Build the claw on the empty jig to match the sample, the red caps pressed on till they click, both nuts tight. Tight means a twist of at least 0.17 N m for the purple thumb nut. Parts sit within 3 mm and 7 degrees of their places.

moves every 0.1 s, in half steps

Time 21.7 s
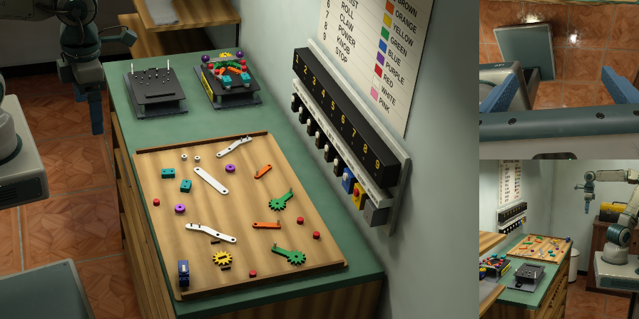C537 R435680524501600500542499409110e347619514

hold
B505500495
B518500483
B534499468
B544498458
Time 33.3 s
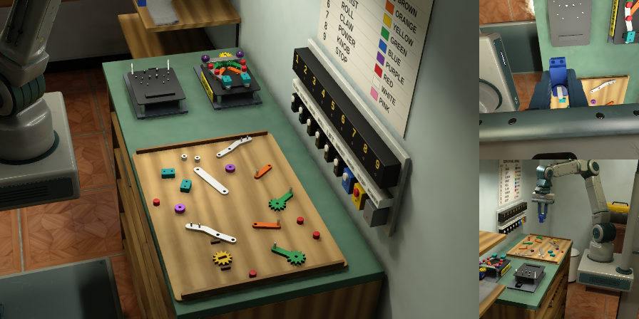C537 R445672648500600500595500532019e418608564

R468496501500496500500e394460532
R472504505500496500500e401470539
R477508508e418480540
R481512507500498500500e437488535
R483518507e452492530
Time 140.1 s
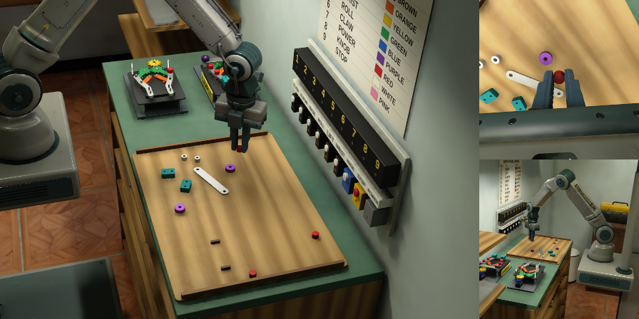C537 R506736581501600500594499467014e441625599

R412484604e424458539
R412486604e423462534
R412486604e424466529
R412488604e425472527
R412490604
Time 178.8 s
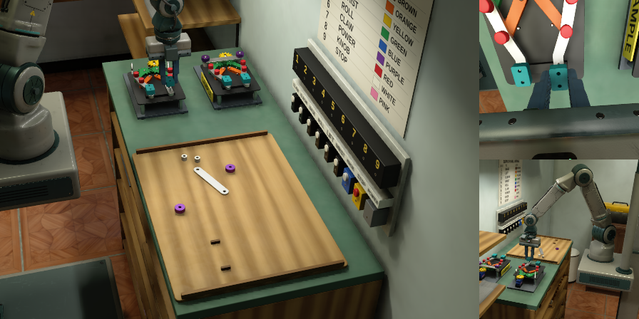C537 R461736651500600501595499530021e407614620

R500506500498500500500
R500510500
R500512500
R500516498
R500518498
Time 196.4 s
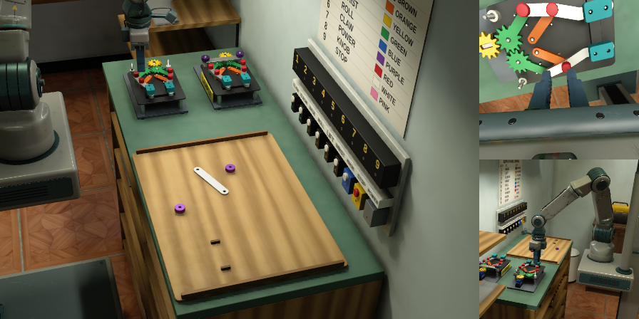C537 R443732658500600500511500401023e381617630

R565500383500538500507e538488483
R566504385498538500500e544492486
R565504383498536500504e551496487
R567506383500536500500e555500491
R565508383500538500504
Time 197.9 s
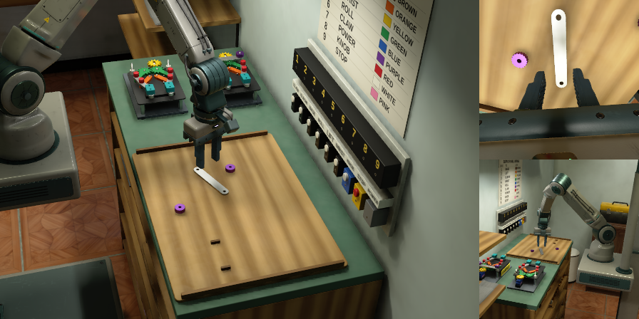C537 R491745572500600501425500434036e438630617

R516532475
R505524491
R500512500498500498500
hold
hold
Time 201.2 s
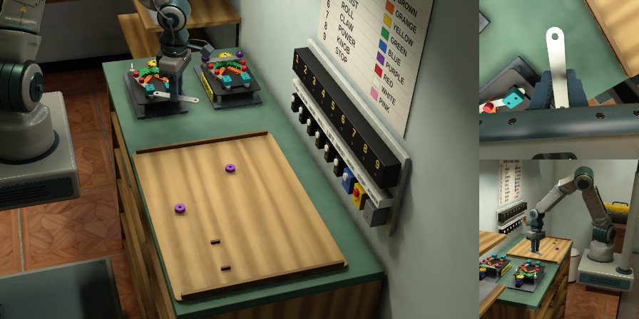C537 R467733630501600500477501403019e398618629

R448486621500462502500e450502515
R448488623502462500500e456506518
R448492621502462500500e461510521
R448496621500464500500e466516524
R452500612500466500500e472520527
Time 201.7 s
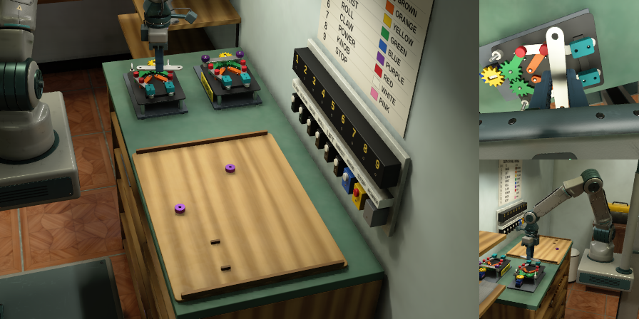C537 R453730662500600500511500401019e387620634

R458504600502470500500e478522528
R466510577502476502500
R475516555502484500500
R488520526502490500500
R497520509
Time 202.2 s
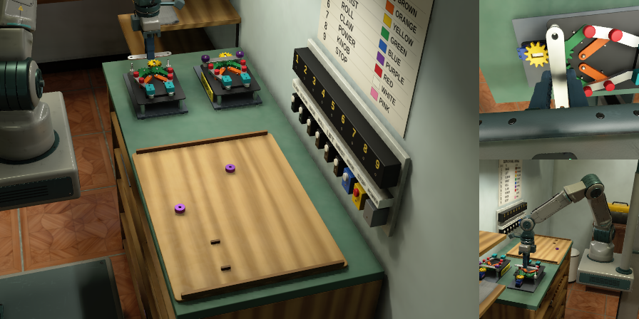C537 R445733681500600501530501405019e384625640

R502512500
R500504500
hold
hold
R500504498
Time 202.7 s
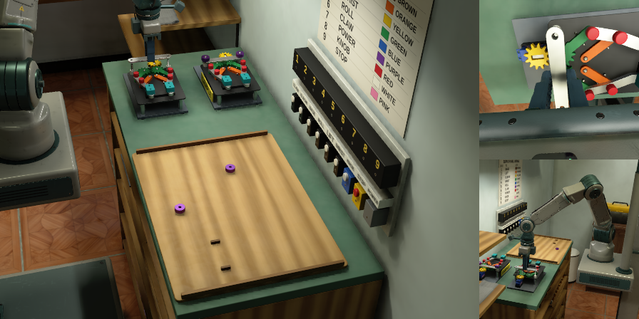C537 R445735681500600501530501405019e384626641

R500508498
R500510500
R502512500
R502518500
R500522498
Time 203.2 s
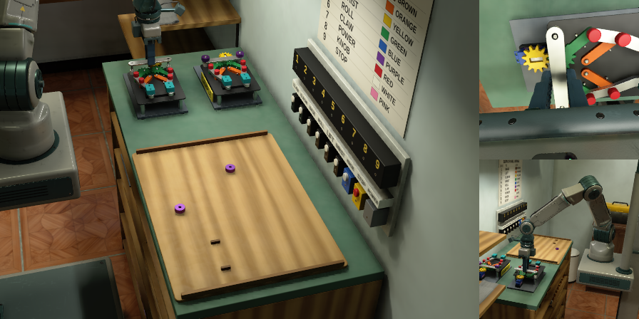C537 R445738681500600501530501405019e385627642

R500522500
R500518500
R500512500
hold
hold
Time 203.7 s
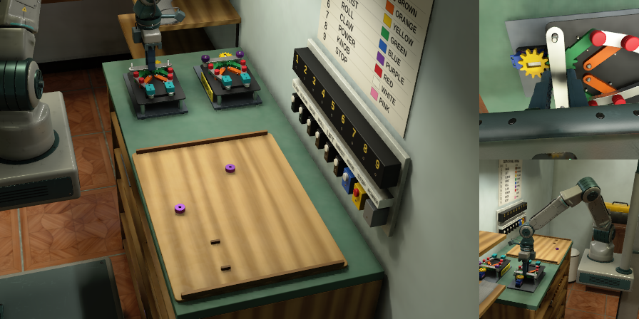C537 R445742681500600501530501405019e386628644

R500500500500500500514
R500500500498500500510
hold
hold
hold
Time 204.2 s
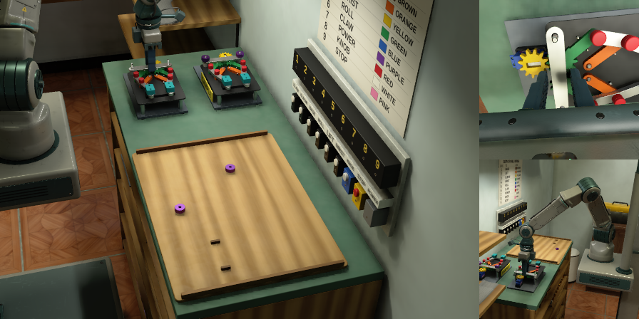C537 R445742681500600500530500405029e386629644

R500492498
R501480496
R513468480502498500500
R528464453502492500504e509472470
R547470421500488500500
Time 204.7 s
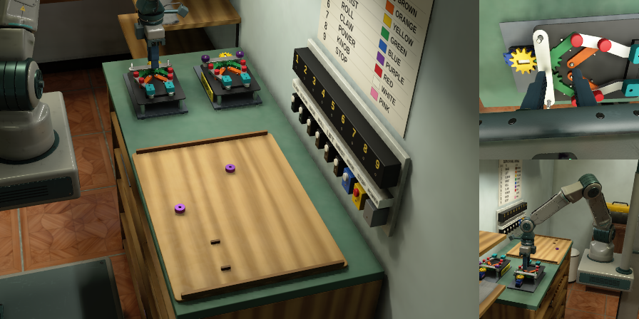C537 R449735674500600501534501406033e387625640

R562478398498484500500
R570488385500482500500
R571494380500482500503
R571500380500482500500e557486464
R571504382498482500500
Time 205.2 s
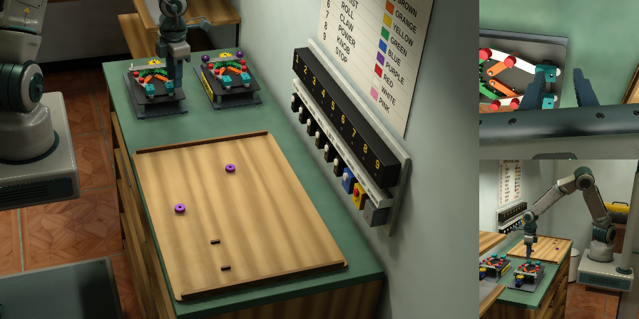C537 R467734643500600501548501412036e400618628

R571506382498482498500
R571508382500482498504
R571512380500482500500e570504468
R571514382500482500500
R572518384498482498500
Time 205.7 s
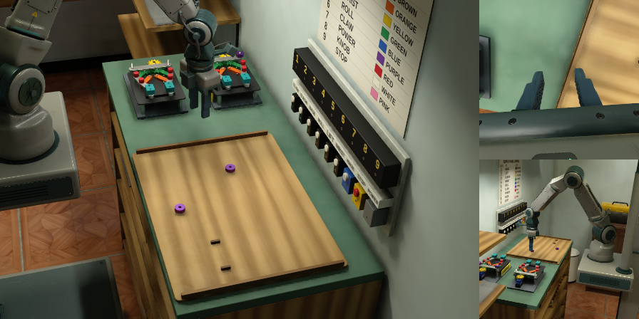C537 R485736612500600501562501422040e418618619

R571520382500482498500
R568524387500482500500e578526460
R567528391500482500500e579534462
R556534409498486498500
R542536428500490498500
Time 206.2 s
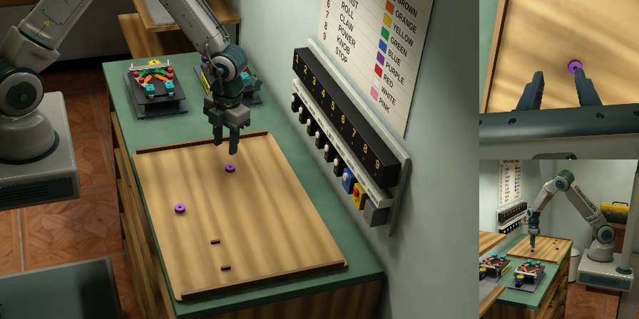C537 R501744585500600500573500432040e438625608

R525534457500494498500
R511530480
R504520497
R500508500500500500500
hold
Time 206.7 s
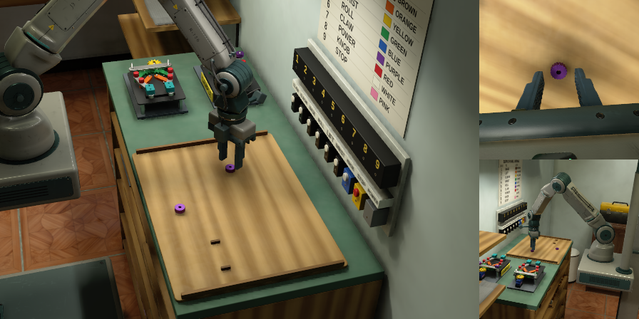C537 R504749581500600500574500433040e445629605

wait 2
R500500500
R500502500
R500512500
R500522500
R500526500
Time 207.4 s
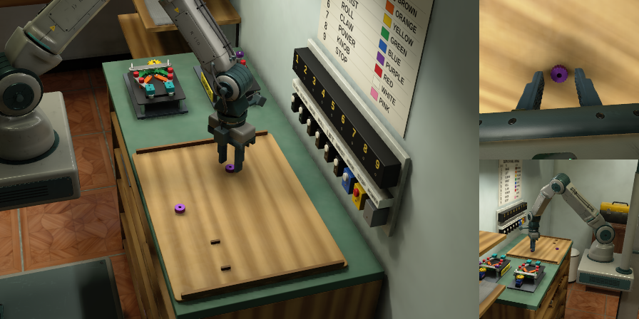C537 R504753581500600500574500433040e446631605

R500520500
R500510500
hold
hold
R500500500500500500472
hold
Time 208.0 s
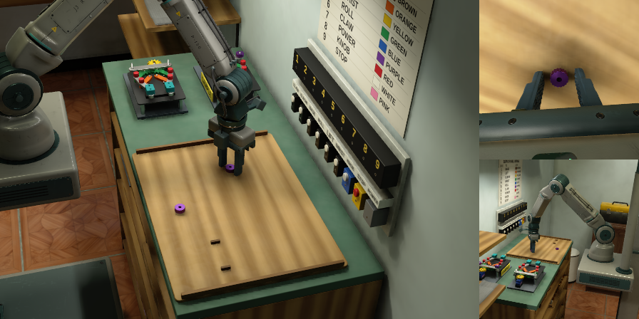C537 R504755581500600500574500433038e447632605

hold
hold
hold
hold
R500486500500498500500
R497472505500496500500
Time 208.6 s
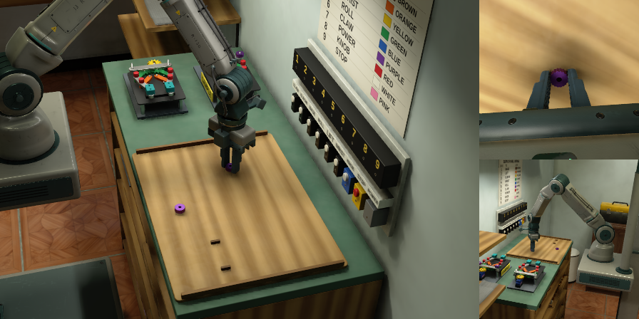C537 R504753581500600500575500434022e447632605

R484456523500480500500
R465448545500460500500
R445446570500436500500e429446510
R432452589500418500500e420446510
R424460600500408500500
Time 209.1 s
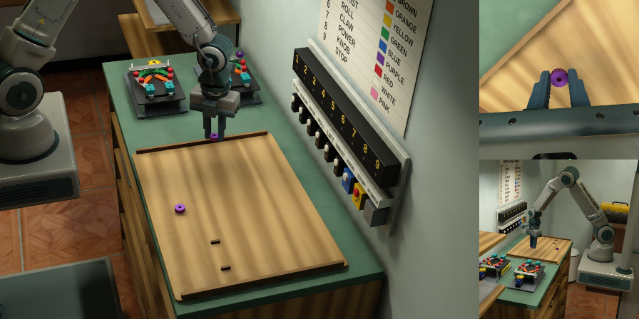C537 R491740597501600500598499479022e432620606

R422466603500406500500
R422472601500406500500
R420476603500406502500
R420478603500406502500
R422480603500406500500e450482504
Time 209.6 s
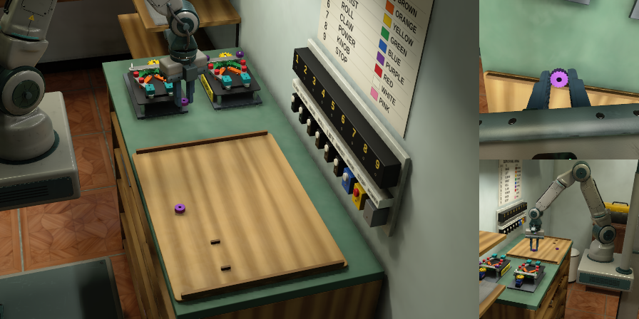C537 R471733625500600500579499561022e415611605

R422482605500406500500
R421484607500406500500
R421486605500406500500
R420488603500404502500
R421492605500404502500
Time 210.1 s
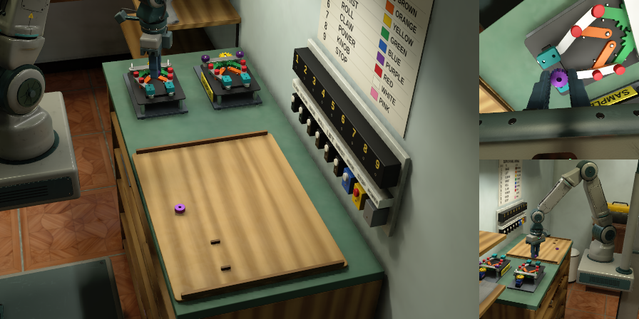C537 R451729653500600500505500600022e406609608

R422496603500406502500
R427500596502414500500e488512535
R436504586502422500500
R451510567500440500500
R465516546500458502500
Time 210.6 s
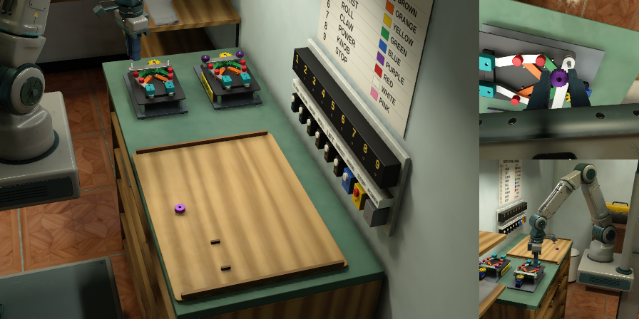C537 R434731675501600500440501580022e404612616

R482520523500478502500
R493520507500492500500
R500512500
hold
hold
R500504500
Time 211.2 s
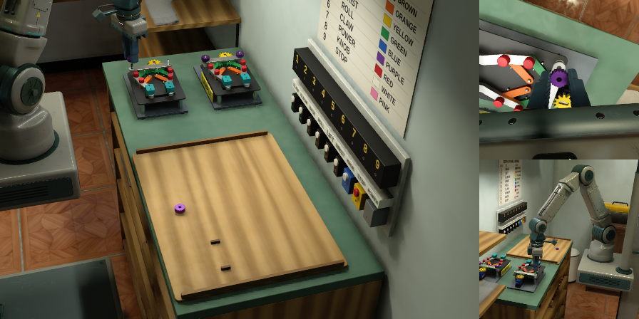C537 R433734677500600500435500576022e406614619

R500508500
R500512500
R500512498
R500516498
R500520500
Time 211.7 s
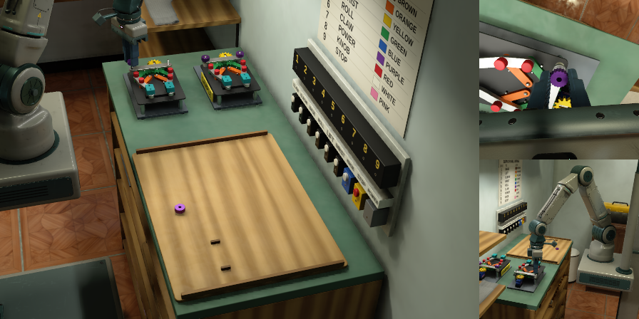C537 R433737677500600500435500576022e407615621

hold
R500506500
hold
hold
R500502500500524500500
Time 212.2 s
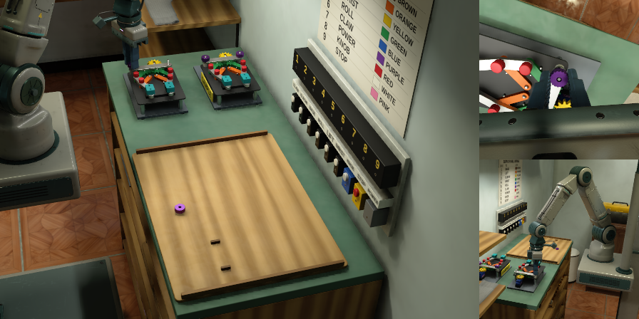C537 R433739677500600500436500577022e407616622

R500502500500550500500
R500502500500580500500e476500512
R500502500500602500500
R500502500500614500500
R500502500500614500500
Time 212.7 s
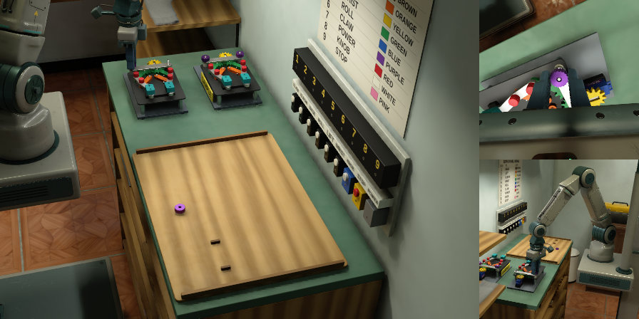C537 R433739677500600500512500599022e402616625

R500502500500614500500e467504518
R500502500500616500500
R500502500500616500500
R500502500500614500500
R500502500500614500500e465508518
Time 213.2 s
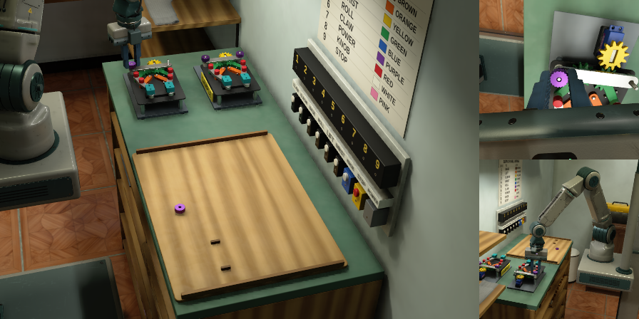C537 R433739677500600501591500541022e394617629

R500502500500616500500
R500502500500616500500
R500502500500614500500e463512521
R500502500500614500500
R500502500500616500500
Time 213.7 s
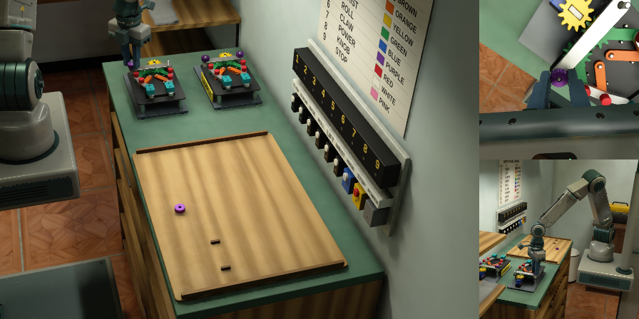C537 R433739677500600501582500443022e385619633

R500502500500616500500e461518523
R500502500500614500500
R500502500500614500500
R500502500500614500500e458526525
R500502500500616500500
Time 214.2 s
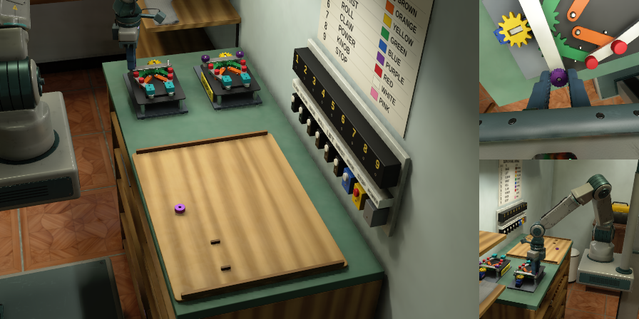C537 R433739677501600501494501400022e375624639

R502502500500616500500
R502502500500614500500e460534527
R502502500500614500500
R500502500500614500500
R500502500500610500500e464540524
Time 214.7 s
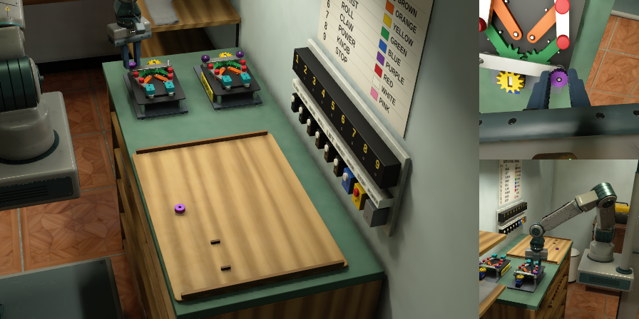C537 R433739677501600500411501454022e365632645

R500502500500592500500
R500502500500570500500
R502502500500538500500
R502502500500514500500
hold
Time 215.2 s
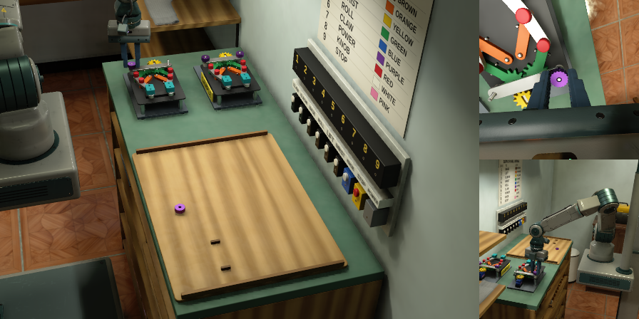C537 R433739677500600500400500494022e361637648

hold
R500502500500500500515
R500502500500500500509
hold
hold
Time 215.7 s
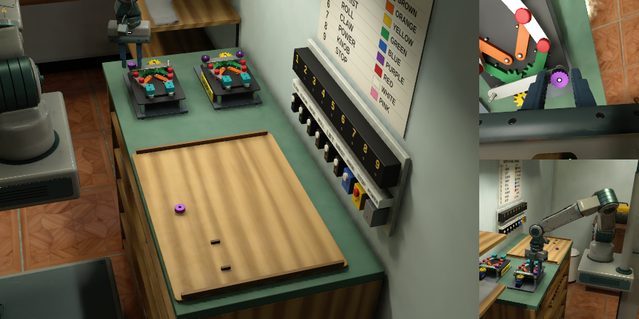C537 R433739677501600500400501494031e361638648

R500498500500494500500
R500498500500474500500
R500498500500448502500e515484491
R502498500500418502500
R500500500500394500500
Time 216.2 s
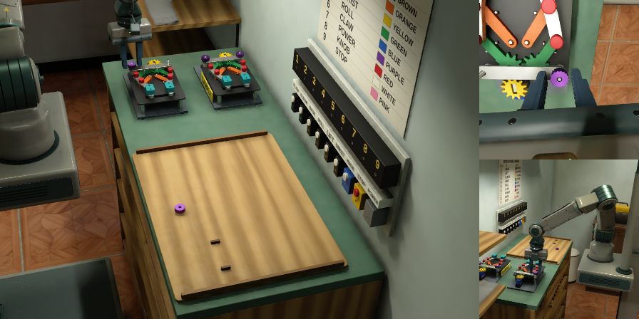C537 R433739677500600500413500451031e364634647

R500498500502382500500e534464476
R500498498500380500500
R500500500500380500500
R500500500500380500500
R500498500500380500500e539472477
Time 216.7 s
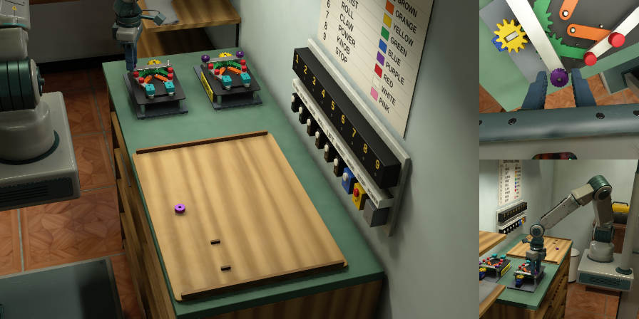C537 R433739677500600500503500400031e374625640

R500498500500380500500
R500500500500380500500
R502500498500380500500e539482477
R500500498500380500500
R500500500500380500500
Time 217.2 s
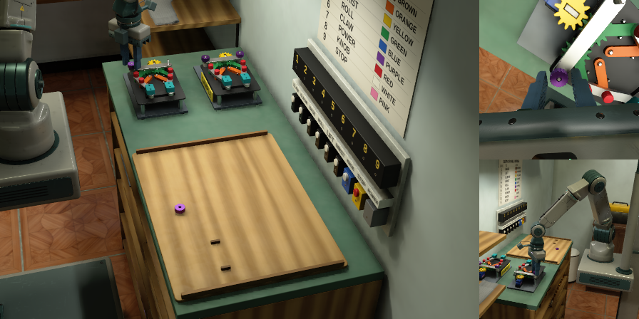C537 R433739677500600500590500456031e384620634

R500498500500380500500e535486482
R500498500500380500500
R498500500500380500500
R502500500500380500500e533494482
R502500500500380500500
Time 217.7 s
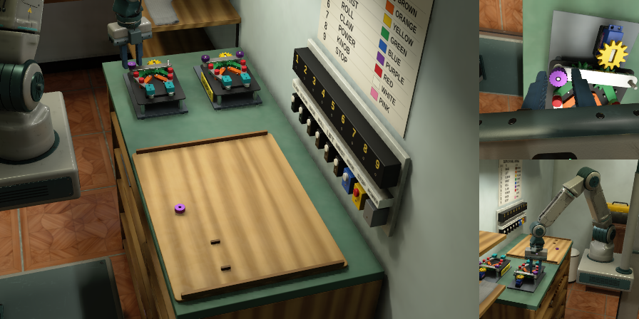C537 R433739677500600500580500559031e394617629

R498500500500380500500
R500500500500380500500
R500500498500380500500e530496485
R500500500500380500500
R500500500500384500500
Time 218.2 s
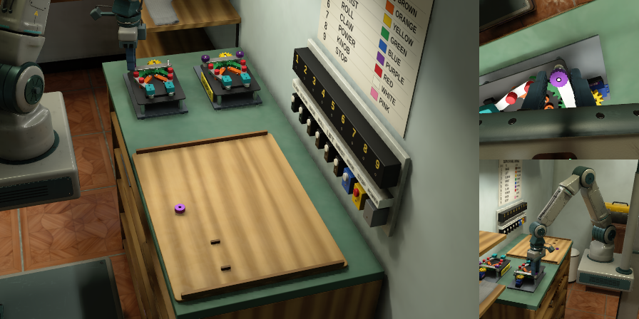C537 R433739677501600500485500599031e402616624

R502498500500404500500e524498488
R500500498500428502500
R498500500500460502500
hold
hold
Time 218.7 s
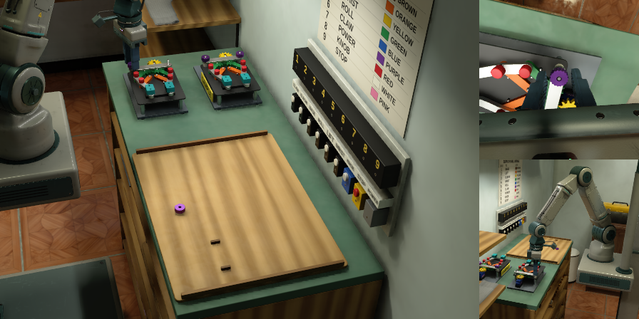C537 R433739677500600500444500583031e407616622

hold
hold
R500500500500500500469
hold
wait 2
R500500500500504500500
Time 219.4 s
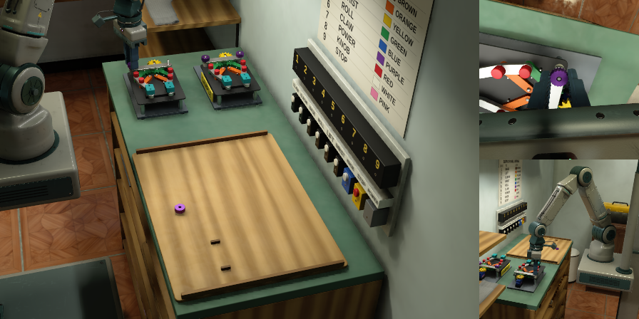C537 R433739677500600500444499583022e407616622

R500500500500526500500
R500500500500552500500
R500500500500584500500e472500513
R500500500500606500500
R500500500500618498500
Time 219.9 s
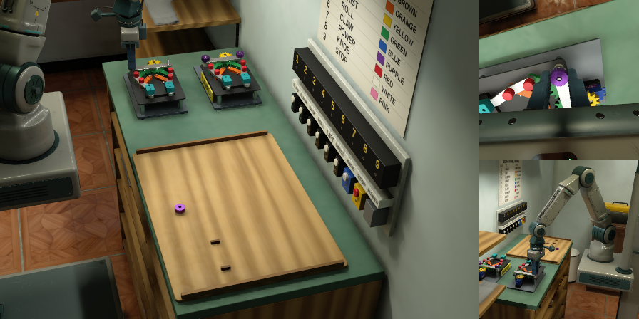C537 R433739677500600501497499600022e402616625

R500500500500620500500
R500500500500620500500
R500500500500620500500e463506521
R500500500500620500500
R500500500500620500500
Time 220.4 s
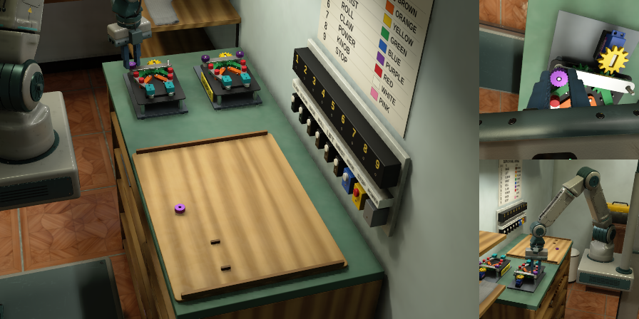C537 R433739677500600501587499549022e393617629

R500500500500620500500
R500500500500620500500e461514521
R500502500500620500500
R500502500500620500500
R500502500500620502500e461518523
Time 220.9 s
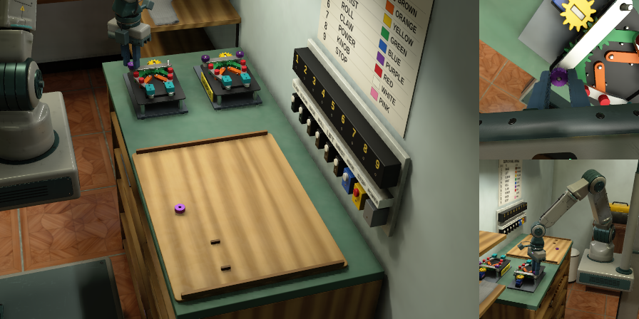C537 R433739677501600501584500446022e384620634

R500502500500620500500
R502502500500620500500
R502502500500620500500
R502502500500620500500e458528527
R502502500500620500500
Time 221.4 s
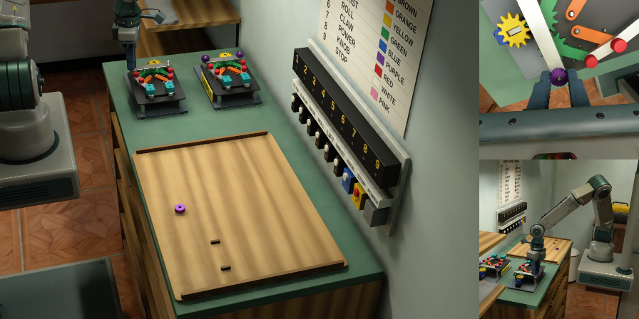C537 R432739677500600500491500400022e373626640

R502502500500620500500
R502502500500620500500e460536525
R502502500500620500500
R502502500500618500500
R502502500500598500500e469534521
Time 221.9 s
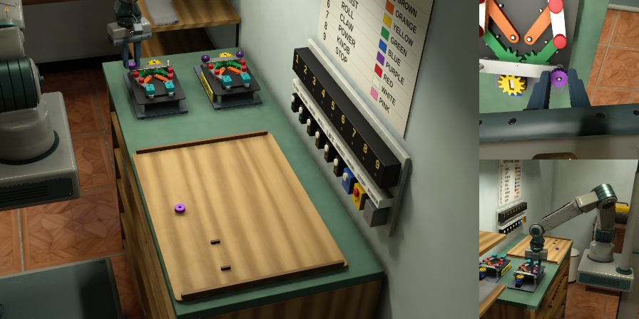C537 R432739677500600501408500461022e364634646

R502502500500572500500
R502502500500540500500
hold
hold
hold
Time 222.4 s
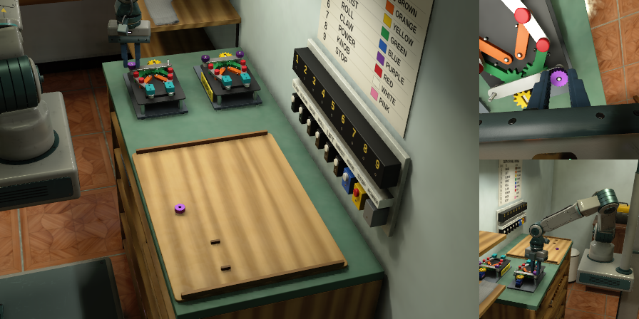C537 R432739677500600501400500495022e360638649

R500502498500498500515
R500502498500498500509
hold
hold
R500500500498488500500
